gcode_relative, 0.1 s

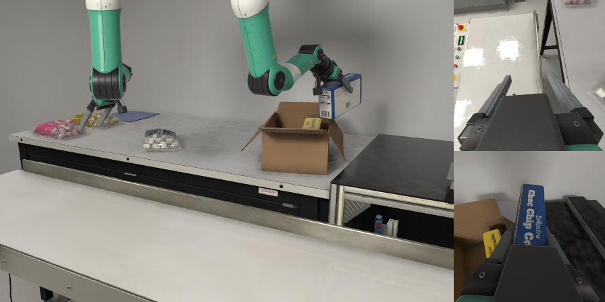R 494 -398 375, 79 -34 -52, -39 -92 1, 54. L 180 422 258, 10 62 -78, 99 -16 0, 80. Base. Camera -1082 -534 581, 91 32 -27, 33 -94 -1

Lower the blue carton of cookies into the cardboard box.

T1 G91 G1 X4.4 Y24.1 Z-3.1 A-0.1 B0.2 C2.9 S53.0
